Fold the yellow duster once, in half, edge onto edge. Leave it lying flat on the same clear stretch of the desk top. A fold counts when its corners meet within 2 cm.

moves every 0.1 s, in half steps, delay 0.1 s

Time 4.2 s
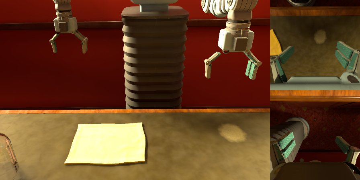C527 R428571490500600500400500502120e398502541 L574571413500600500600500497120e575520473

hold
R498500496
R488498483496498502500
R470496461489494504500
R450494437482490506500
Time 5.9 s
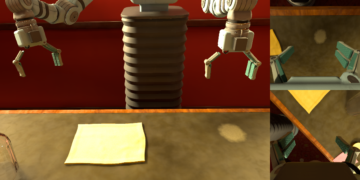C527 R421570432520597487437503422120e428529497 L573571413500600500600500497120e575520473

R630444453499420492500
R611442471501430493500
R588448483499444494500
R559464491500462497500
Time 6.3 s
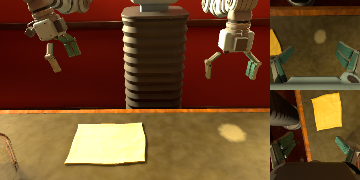C527 R448558423529596504492506400120e447514478 L574572413500600500600500497120e575520473

R531480497500480497500
hold
R500498500
hold
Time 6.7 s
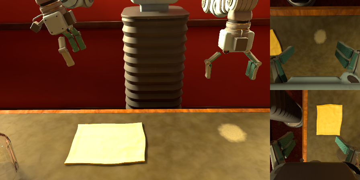C527 R452555422530595506502506400120e450512476 L574571413500600500600500497120e575519473

hold
R500500500500500500493 L481498498499488504493
R500500500500500500485 L461494497499476507485
L451492497500470510500
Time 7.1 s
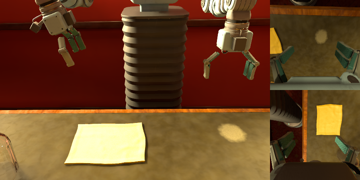C527 R452555422530595506502506400109e450511476 L570571413498600500600502506111e574519473

R499500502500500500488 L448492497500468510487
L446492497501468511500
R500500500500500500491 L444492499501468511491
L444490499504466511500
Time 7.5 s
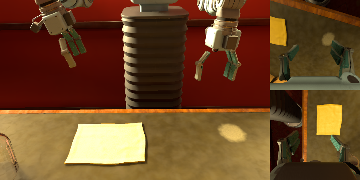C527 R452555422530595506502506400090e450511476 L558569412491600499595509529090e569517472

R502498501500500500491 L446490500504466511490
L445490502506466512500
R500500500501500498490 L443490503506464512490
L442488505506466512500
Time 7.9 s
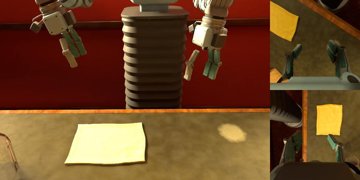C527 R452555422530595507502506400073e450511476 L547567413483599500584514553073e565515472

R500500500500500500490 L441486504506466512490
L441486506508464512500
R500500500500500500490 L441484506510464513491
L443484508511464512500
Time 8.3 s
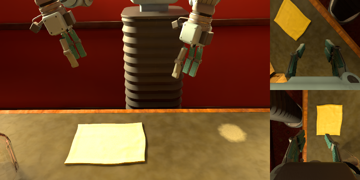C527 R452555422530595507502507400055e450511476 L534564414475597500566517574055e561513473

R499498502500500500490 L444486509511466512491
L446484510512466510500
R502500501500500500491 L444484512514466511490
R502500501 L446484513514468511500
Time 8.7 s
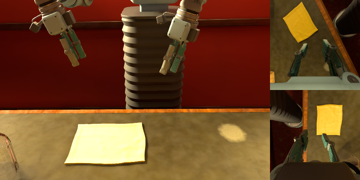C527 R452555422530595507502507400038e450511476 L522561416468595502543513589038e556510473

L447484514512468510500
L450484514514468508500
L449486515517470508500
L451484517517470508500
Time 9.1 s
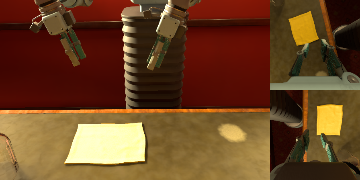C527 R452555422530595507502507400037e450511476 L513559418463593503523506597037e553510474

L455484515515472507500
L456484516517472508500
L459486516515474507500
L475490508509484505500
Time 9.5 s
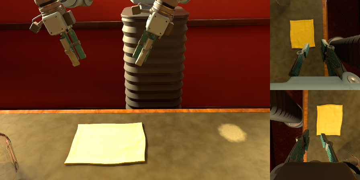C527 R452555422530595507502507400037e450511476 L502555422457590506501494600037e549507475

L489496504
hold
hold
hold
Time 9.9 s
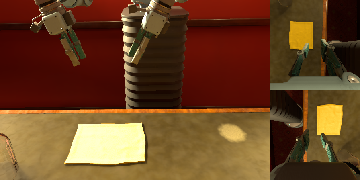C527 R452555422530595507502507400037e450511476 L501555423456590506498492600037e548506475

R500506500 L502506501
R500514500e499516502 L500514500e500514500
R500526500498500499500e499530502 L500526500e500526500
R500538500e499542502 L500538500e500536500
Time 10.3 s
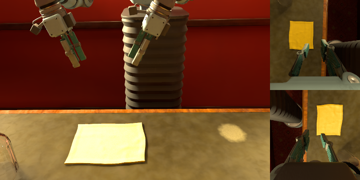C527 R452558422531595507502506400037e450514476 L501558423456590506498492600037e548509475

R500544500e500542500 L500544500e500540500
R500548500e500542500 L500548500e500540500
R500542500e500540500 L500544500e500540500
R502538501e501540498 L502538501e500540500
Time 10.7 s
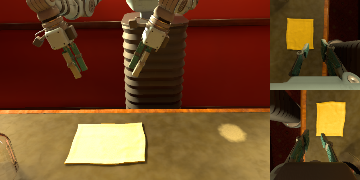C527 R452568422531595506502506400037e450522476 L501568423456590506498492600037e548518475

R502536501e500538500 L502536501e500538500
R500532500e501534498 L500532500e500532500
R500536500e501536498 L500536500e500534500
R500534500e501536498 L500534500e500536500
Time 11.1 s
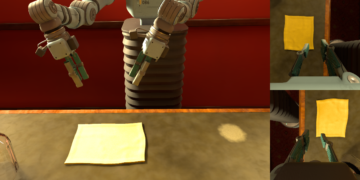C527 R452574422531595506502506400037e450528476 L501574423456590506498492600037e548523475

R500534500e500536500 L500534500e500536500
R500536500e500538500 L500536500e500538500
R499540502e500540500 L500540500e500540500
R502540501e500540500 L500540500e500540500
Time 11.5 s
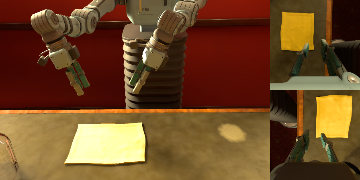C527 R452583422531595506502506400037e450538476 L501583422456590506498492600037e548533475

R502538501e500538500 L500538500e500538500
R500536500e501536498 L502534501e500536500
R500532500e500534500 L502532501e500536500
R500532500e501534498 L500534500e500536500
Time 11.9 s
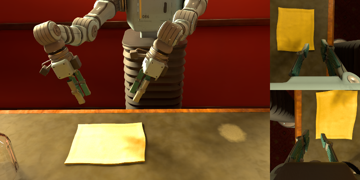C527 R452591422531595506502506400037e450546476 L501591422456590506498492600037e548541475

R500534500e501538498 L500536500e500538500
R500540500e500542500 L500540500e500540500
R500542500e500544500 L500542500e500542500
R502546501e500544500 L500544500e500544500
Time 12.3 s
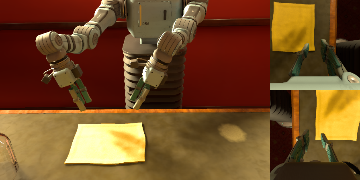C527 R452598422531595506502506400037e450552476 L501598422456590506498492600037e548547475

R502542501e500542500 L500542500e500542500
R500538500e500540500 L502538501e500540500
R499532502e500536500 L502532501e500540500
R499524502e500532497 L500524500e500534500
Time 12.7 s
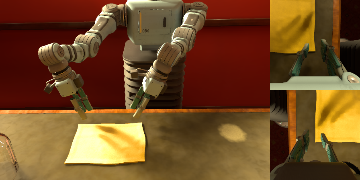C527 R452607422531595506502506400037e450563476 L501607422456590506498492600037e548558475

R500512500 L499512502e498520499
hold
hold
hold
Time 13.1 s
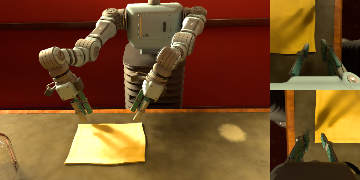C527 R452609422531595506502506400037e450565476 L501608423456590506498492600037e548560475

hold
R502504501 L500504500
R500516503499500502500 L501516498
R500528503496500502500 L501530498497500500500
R499532502493500502500 L500534500
